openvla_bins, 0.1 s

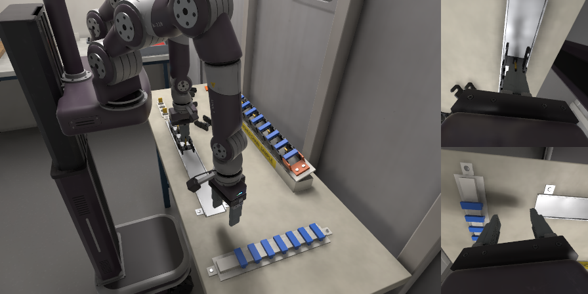R 14 171 754, -2 80 60, -58 -49 65, 64. L -135 -36 1070, -2 81 59, -94 19 -29, 3. Base. Camera 658, 2 -81 -59

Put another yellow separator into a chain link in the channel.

135 141 114 128 138 136 173 128 128 128 128 128 128 0 128 128 128
